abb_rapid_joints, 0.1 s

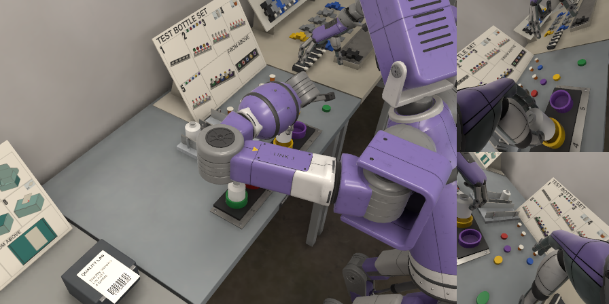R joints 88 91 -49 116 98 -62 -5, 449 -344 162, 0 0 -100, 87 50 0, 96, tips 15 -12 123, 24 105 124, 6 106 125, -10 40 66. L joints 119 24 -91 124 -124 72 -113, 416 -76 103, 0 0 -100, -77 64 0, 35, tips 15 -20 124, 24 -70 125, 6 -71 125, -10 -42 56. Torso joints 400. Base. Camera -17 792 922, 42 -58 -70, -81 -58 -1
T_ROB_R: MoveAbsJ [88.2,90.8,-49.3,115.8,97.6,-62.2,-4.9], vmax, fine, tool0;
T_ROB_R: g_MoveTo 96.0;
T_ROB_R: Set_thumb [15.0,-12.3,123.0];
T_ROB_R: Set_index [23.8,105.4,124.3];
T_ROB_R: Set_middle [6.1,106.3,125.3];
T_ROB_R: Set_ring [-10.1,40.3,66.0];
T_ROB_L: MoveAbsJ [119.3,23.7,-91.4,124.1,-123.6,71.7,-113.4], vmax, fine, tool0;
T_ROB_L: g_MoveTo 35.5;
T_ROB_L: Set_thumb [15.2,-20.3,124.1];
T_ROB_L: Set_index [24.0,-70.3,125.2];
T_ROB_L: Set_middle [6.2,-71.1,125.1];
T_ROB_L: Set_ring [-9.8,-42.5,56.2];
Set_torso [400.1];
Set_base [0.0,0.0,0.0];

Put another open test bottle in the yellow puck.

T_ROB_R: Set_thumb [14.9,-12.0,123.1];
T_ROB_R: Set_middle [5.4,106.3,125.3];
T_ROB_R: Set_ring [-10.0,40.4,65.9];
T_ROB_L: MoveAbsJ [118.9,23.7,-91.7,124.0,-124.0,71.5,-113.5], vmax, fine, tool0;
T_ROB_L: g_MoveTo 20.7;
T_ROB_L: Set_thumb [16.4,-39.9,120.1];
T_ROB_L: Set_index [22.8,-61.1,123.3];
T_ROB_L: Set_middle [6.4,-61.7,122.2];
T_ROB_L: Set_ring [-9.7,-41.7,56.7];
Set_base [-0.2,0.2,0.0];
